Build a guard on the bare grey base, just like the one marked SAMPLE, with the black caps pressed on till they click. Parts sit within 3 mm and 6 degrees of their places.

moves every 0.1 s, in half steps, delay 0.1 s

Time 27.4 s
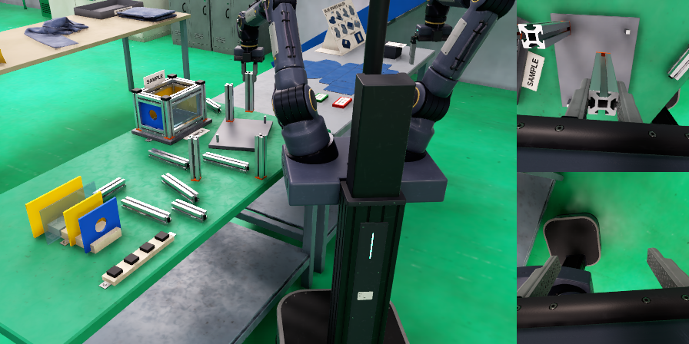C529 R651639691500600500600500505110e662569614 L496670738500600500598500479030e519582669

L569496556
L552504542502496500500
L534510527
L513508511
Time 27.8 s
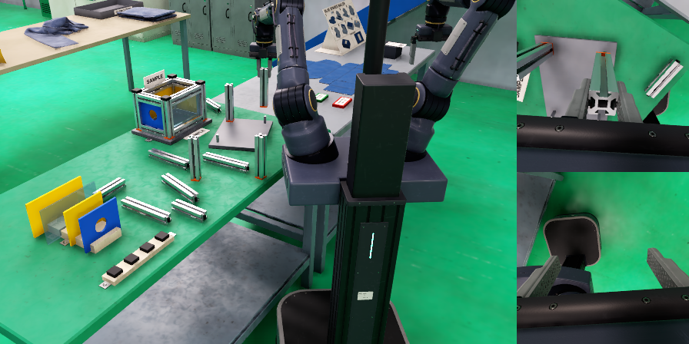C529 R651639691500600500600500505110e662569614 L509671749500600500598500482030e526587676

hold
hold
hold
hold
hold
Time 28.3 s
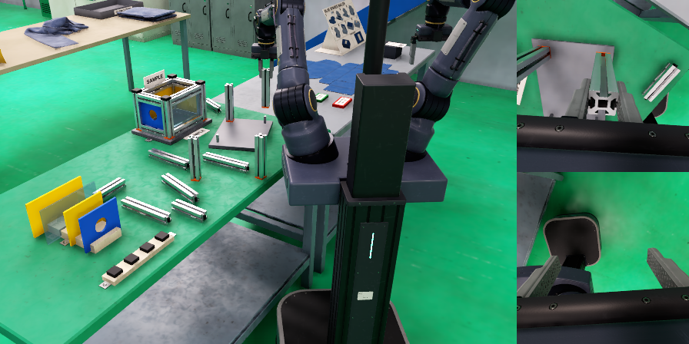C529 R651639691500600500600500505110e662569614 L510672750500600500598500482030e527589677

L498498496
hold
L498498496
L498498498
hold
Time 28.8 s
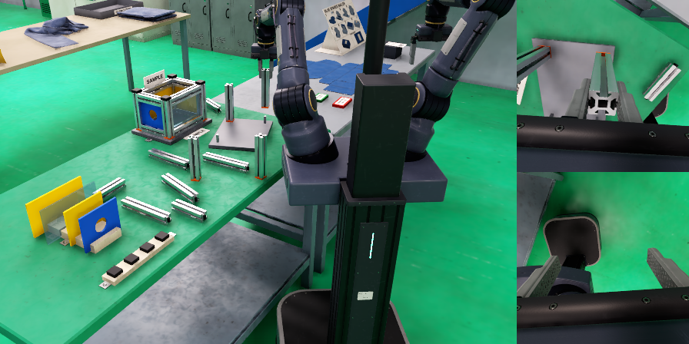C529 R651639691500600500600500505110e662569614 L510672750500600500598500482030e527588677

L500500496
L499510490
L498518482
L496524482
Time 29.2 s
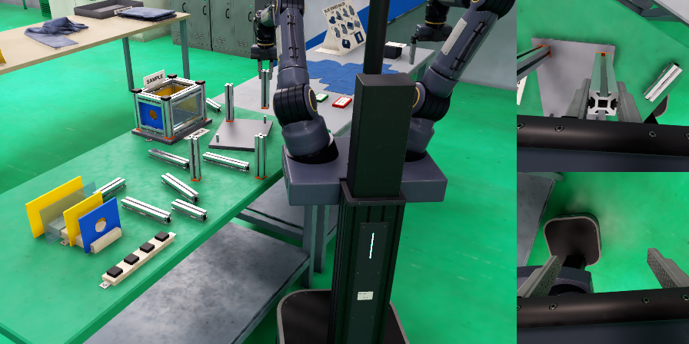C529 R651639691500600500600500505110e662569614 L509673749500600500598500482030e527588677

L499522486
L499522492
L499520494
L498518496
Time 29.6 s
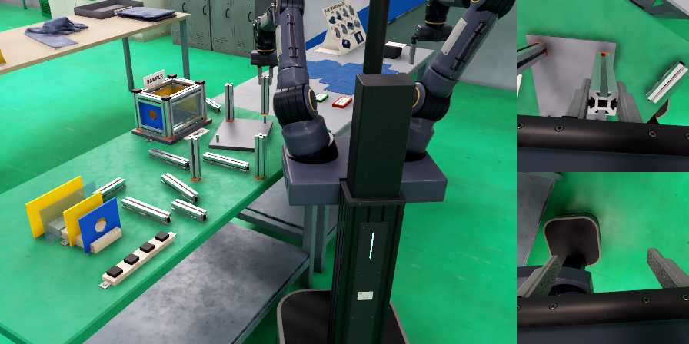C529 R651639691500600500600500505110e662569614 L509678747500600500598500482030e526588677

L500518498
L500520498
L500522498
L500526498
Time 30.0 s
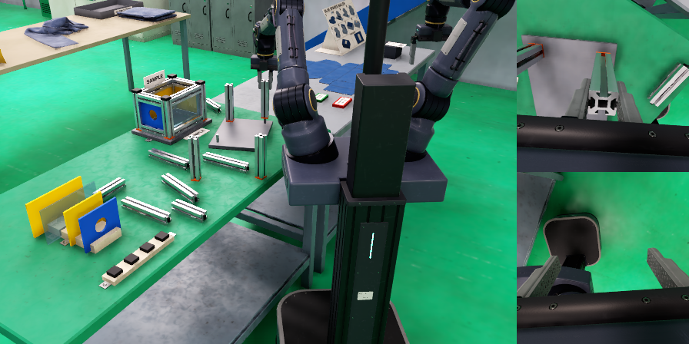C529 R651639691500600500600500505110e662569614 L509683747500600500598500483030e526590678

L500528498
L500524498
L500518498
L500508498
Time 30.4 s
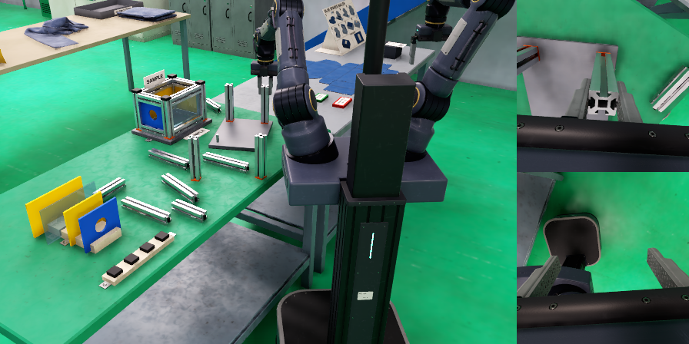C529 R651639691500600500600500505110e662569614 L509688747500600500598500482030e526592680

hold
hold
L500504496500502500515
L500504496500502500514
L500504496500500500500
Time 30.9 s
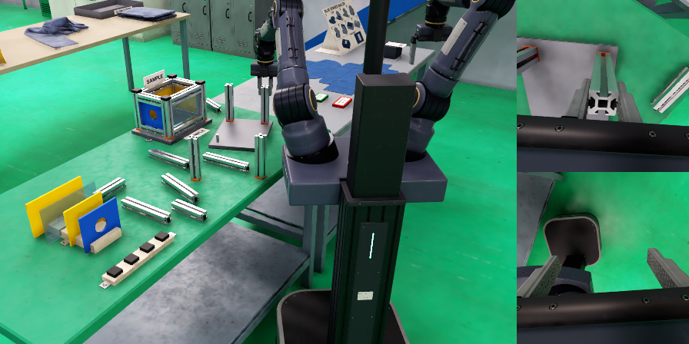C529 R651639691500600500600500505110e662569614 L509689747500600500598500482030e526592680

hold
hold
hold
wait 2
L498478500e508496495
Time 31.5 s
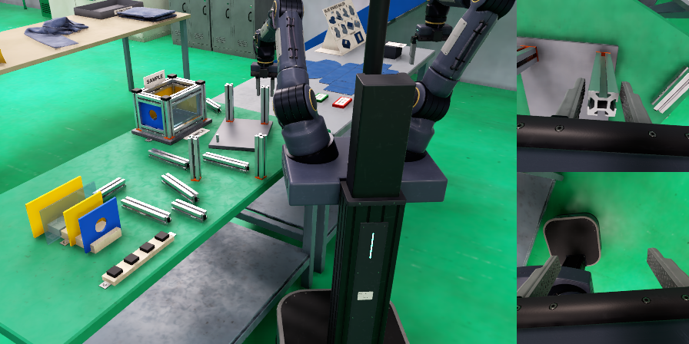C529 R651639691500600500600500505110e662569614 L509689747500600500598500482044e526592680

L500456498500500500508
L505436494
L515432487498502500500
L543444468496508500500
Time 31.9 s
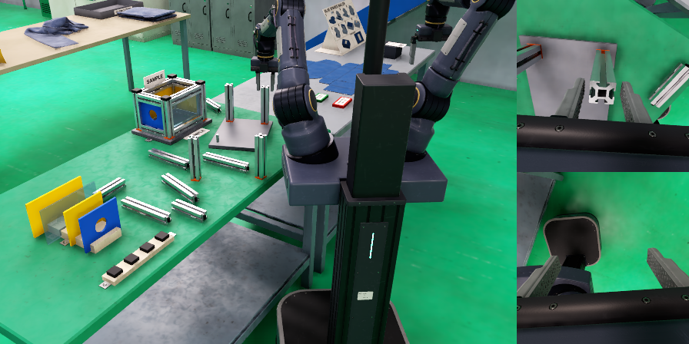C529 R651639691500600500600500505110e662570614 L510682746500600500598500482052e527589678

L574462449494514503500
L591478436492520503500
L593484434490522503500
L591500434488524503500
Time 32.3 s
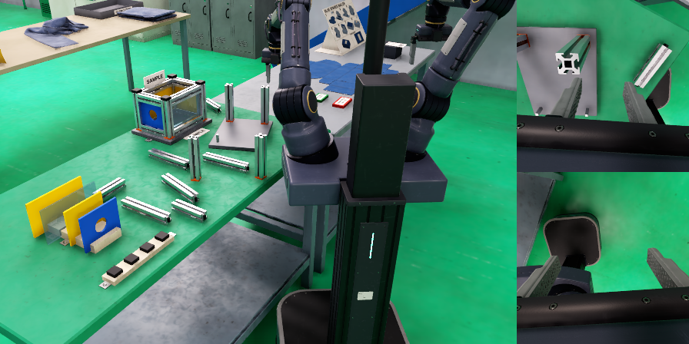C529 R651639691500600500600500505110e662569614 L525673736498600496596500471052e534580667

L583522439488522503500
L574554445488524505500e546506500
L556580457490524505500e548520520
L537598469490522505500
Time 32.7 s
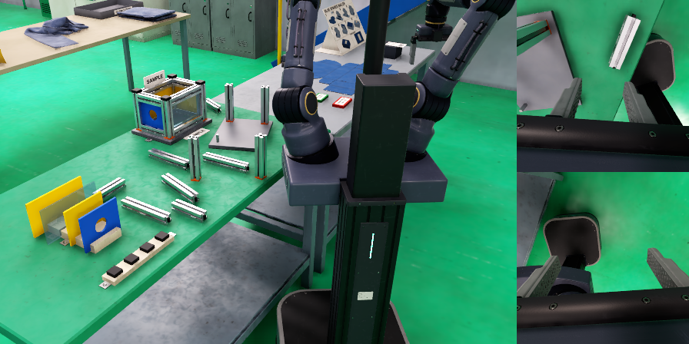C529 R651639691500600500600500505110e662569614 L540678725494599489591500458052e540579665

L522604478490522503500
L513604485492518503500
L507600489494514503500
L503576494498508502500
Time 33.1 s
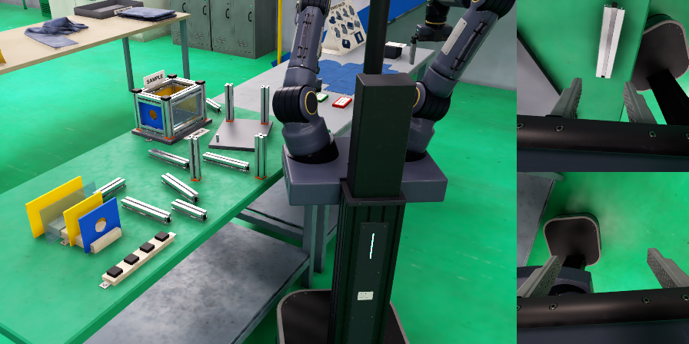C529 R651639691500600500600500505110e662569614 L546699721489598484583500444052e547587674

L500552498
L498526498
L498508498
hold
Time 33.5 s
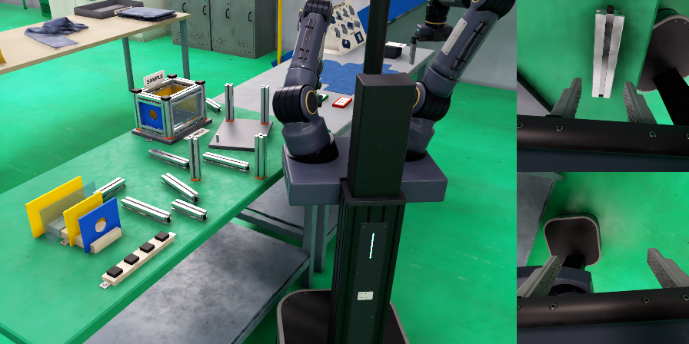C529 R651639691500600500600500505110e662569614 L546711720487598483581500441052e550594679

hold
L500512500
L500526500
L500536498
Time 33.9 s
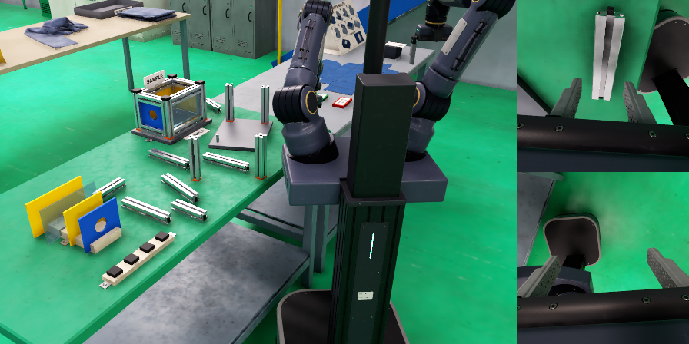C529 R651639691500600500600500505110e662569614 L547714720488598483581500441052e550596681

L500536498500502498500
L500532498
L498524498
L500512498
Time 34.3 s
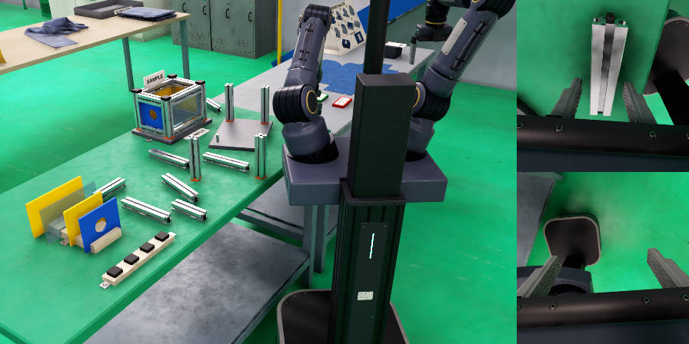C529 R651639691500600500600500505110e662569614 L547720720488598483581499441052e550599683

hold
hold
L498498498502500500468
hold
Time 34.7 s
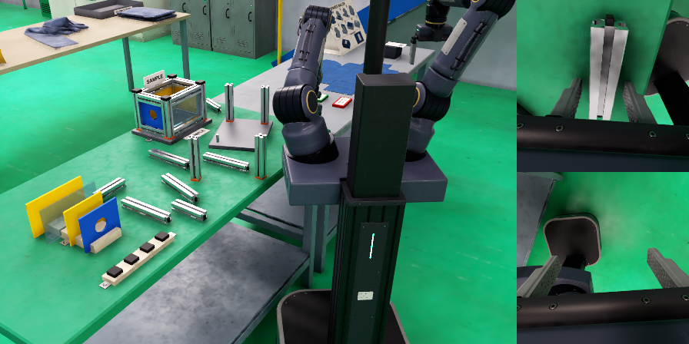C529 R651639691500600500600500505110e662569614 L547721720488598483581499441052e551601684

hold
hold
hold
hold
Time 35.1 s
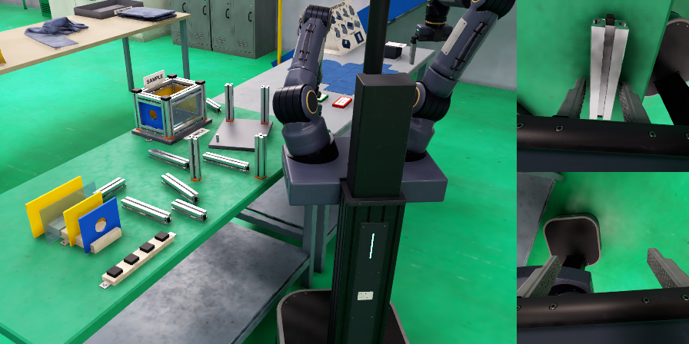C529 R651639691500600500600500505110e662569614 L547721720488598484581500441035e551600684

hold
hold
L500496498
L500480498
L498460500e502478482
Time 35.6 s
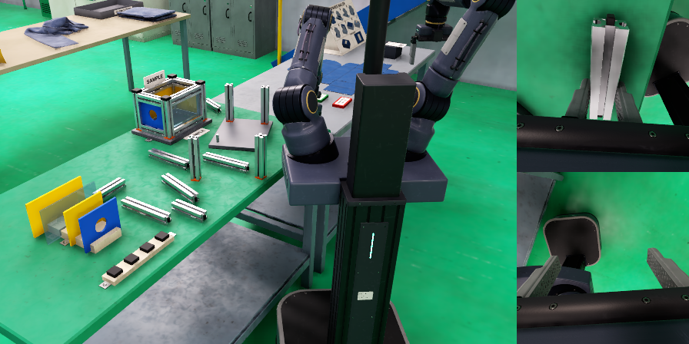C529 R651639691500600500600500505110e662569614 L547720720488598484581500441030e550600683

L496440500500502500500
L494430501500506500500
L492434501500510500500
L492454501498510500500
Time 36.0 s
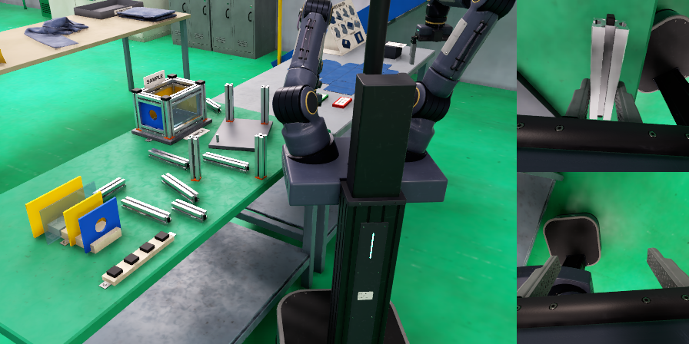C529 R651639691500600500600500505110e662570614 L546709721488598484579500439030e550594679

L496476500498508500500
hold
hold
hold
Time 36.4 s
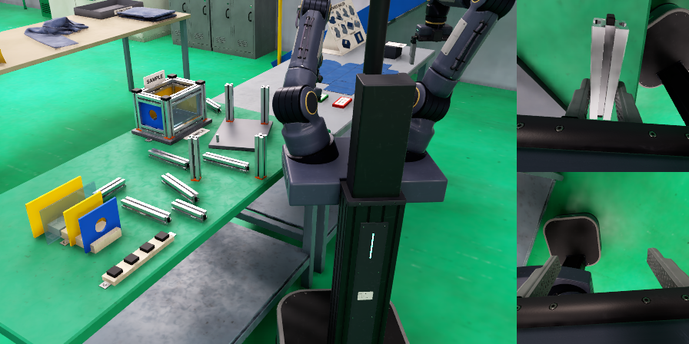C529 R651639691500600500600500505110e662569614 L546705721487598484576499435030e548591676

L494480501502506500500
L488458503502516500500
L479432508500526500500
L469420513500534500500
L456412520500538500500
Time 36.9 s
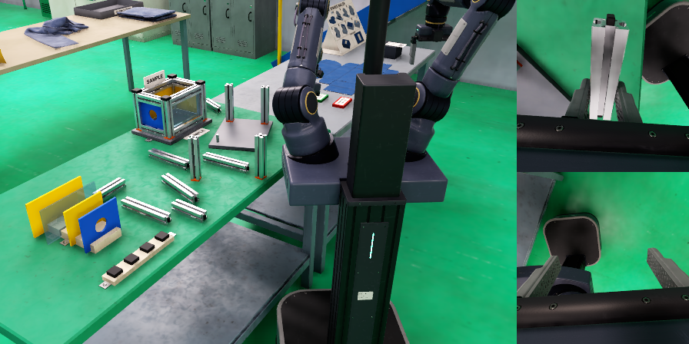C529 R651639691500600500600500505110e662569614 L544697722485598486569500428030e546587673

L444418525500540500500
L433428532500540500500
L421438537500540502500
L413456540500540502500e460498501
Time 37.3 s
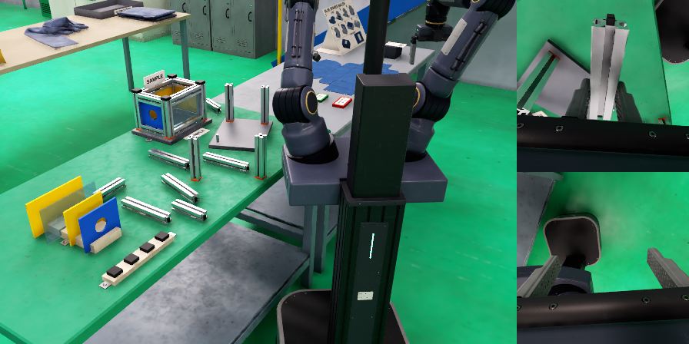C529 R651639691500600500600500505110e662569614 L533681727482598490546500411030e536580668

L409468542500540500500e460504507
L405478544500542500500
L407486544502540500500
L407488544502540500500
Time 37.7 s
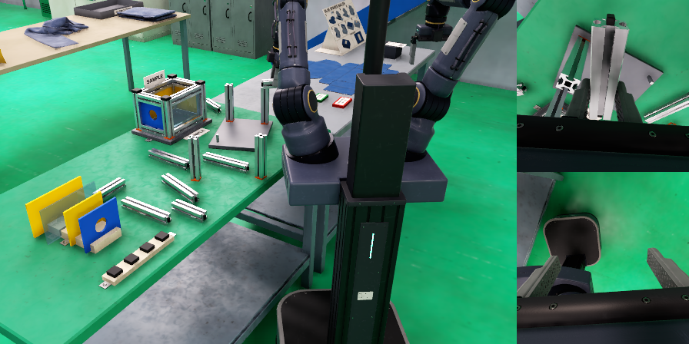C529 R651639691500600500600500505110e662569614 L515673736480598495519499402030e527581669

L407488544502540500500
L407490544500536502500
L413496542500530502500
L438510529502518500500
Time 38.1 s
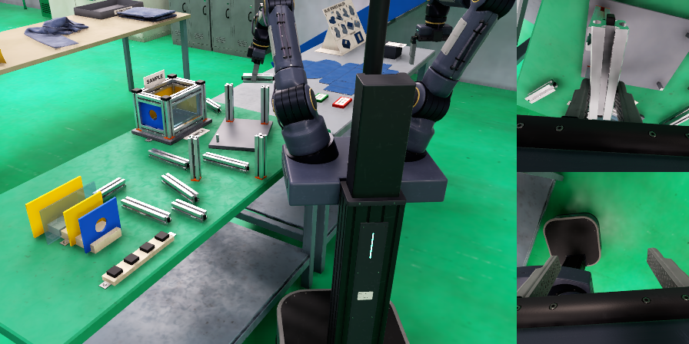C529 R651639691500600500600500505110e662569614 L495671746480598501491500400030e517585673

L463520515502508500500
L486516505
hold
hold
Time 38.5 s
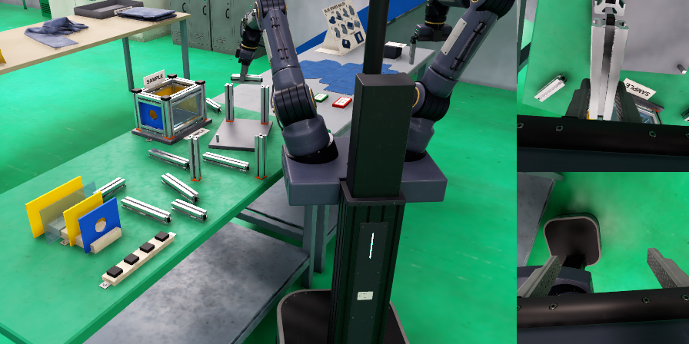C529 R651639691500600500600500505110e662569614 L486675751480598504482500402030e512590676

hold
hold
hold
L502498498
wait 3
L500502496501502508500
L498506496503502514500
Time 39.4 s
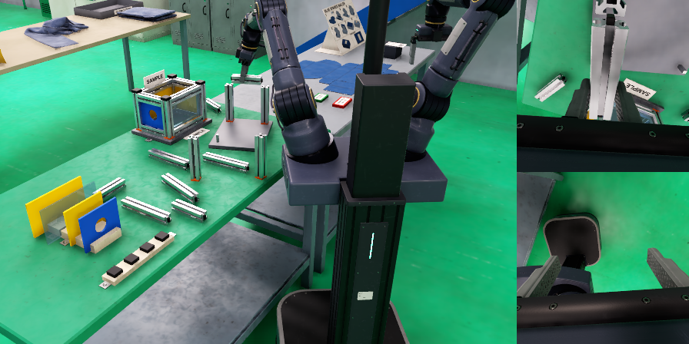C529 R651639691500600500600500505110e662569614 L486674751479598504483500402030e513590676

L500510498
L500510498
L502510496
L504508496
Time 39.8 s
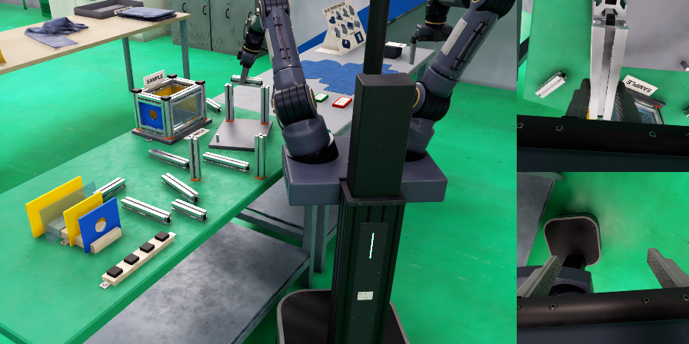C529 R651639691500600500600500505110e662569614 L486677750474596505482500402030e515590676

L504508498
L502512498
L500516498499500494500
L500520498497500488500
